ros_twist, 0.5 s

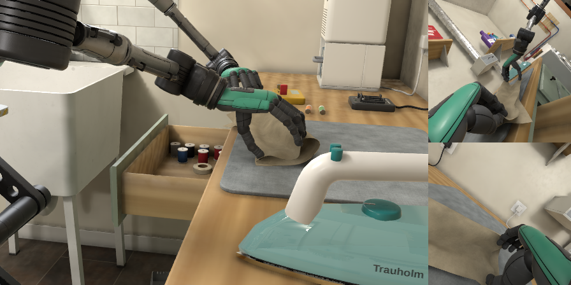R 609 95 212, 47 3 -88, 88 5 47, 57, tips 15 10 124, 21 83 126, 4 83 125, -12 84 122, -27 86 109. L 519 373 207, 32 -58 -75, -30 68 -66, 0, tips 11 -47 122, 21 -49 125, 3 -54 127, -13 -53 122, -29 -55 110. Camera 607 -720 471, -13 94 -31, 99 15 3

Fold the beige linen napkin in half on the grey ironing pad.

right_twist: {linear: {x: -0.001, y: 0.001, z: 0.006}, angular: {x: 0.00, y: 0.00, z: 0.00}}
right_gripper: {position: 0.061}
right_thumb: {thumb_x: 0.001, thumb_y: 0.001, thumb_z: 0.002}
right_index: {index_x: 0.000, index_y: 0.000, index_z: 0.000}
right_middle: {middle_x: 0.000, middle_y: 0.000, middle_z: 0.000}
right_ring: {ring_x: 0.000, ring_y: 0.000, ring_z: 0.000}
right_little: {little_x: 0.000, little_y: 0.000, little_z: 0.000}
left_twist: {linear: {x: -0.005, y: 0.007, z: 0.009}, angular: {x: 0.00, y: 0.00, z: 0.00}}
left_gripper: {position: 0.033}
left_thumb: {thumb_x: 0.000, thumb_y: 0.040, thumb_z: 0.005}
left_index: {index_x: 0.000, index_y: -0.032, index_z: 0.002}
left_middle: {middle_x: 0.001, middle_y: -0.027, middle_z: 0.001}
left_ring: {ring_x: 0.003, ring_y: -0.017, ring_z: -0.002}
left_little: {little_x: 0.003, little_y: -0.018, little_z: -0.003}
